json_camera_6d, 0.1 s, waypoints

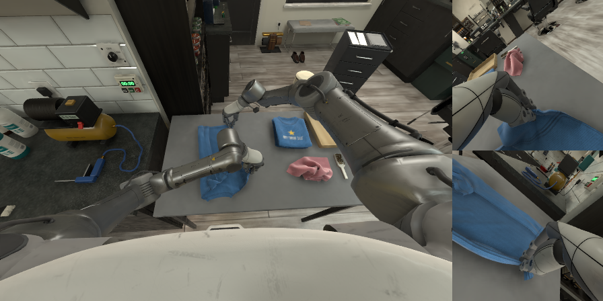R 23 -145 857, -2 54 84, -99 12 -10, 0, tips 17 40 136, 24 53 135, 6 52 136, -12 51 132. L 111 91 685, -4 54 84, -100 4 -7, 0, tips 17 -40 136, 25 -55 136, 7 -54 137, -11 -51 131. Base. Camera 681, 0 -54 -84
{"right": {"position": [0.023, -0.145, 0.857], "rotation": [0.154, 0.833, -0.532, -0.988, 0.120, -0.099], "gripper": 0.000, "thumb": [0.017, 0.040, 0.136], "index": [0.024, 0.053, 0.135], "middle": [0.006, 0.052, 0.136], "ring": [-0.012, 0.051, 0.132]}, "left": {"position": [0.111, 0.091, 0.685], "rotation": [0.069, 0.839, -0.540, -0.997, 0.039, -0.067], "gripper": 0.000, "thumb": [0.017, -0.040, 0.136], "index": [0.025, -0.055, 0.136], "middle": [0.007, -0.054, 0.137], "ring": [-0.011, -0.051, 0.131]}, "base": [0.000, 0.000, 0.000]}

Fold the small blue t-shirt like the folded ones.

{"right": {"position": [0.016, -0.147, 0.852], "rotation": [0.155, 0.832, -0.533, -0.988, 0.120, -0.099], "gripper": 0.000, "thumb": [0.020, 0.067, 0.126], "index": [0.022, 0.041, 0.130], "middle": [0.006, 0.045, 0.133], "ring": [-0.012, 0.051, 0.132]}, "left": {"position": [0.094, 0.083, 0.668], "rotation": [0.064, 0.839, -0.540, -0.997, 0.035, -0.065], "gripper": 0.000, "thumb": [0.020, -0.066, 0.126], "index": [0.022, -0.042, 0.131], "middle": [0.006, -0.046, 0.132], "ring": [-0.011, -0.052, 0.131]}, "base": [-0.001, 0.000, 0.000]}
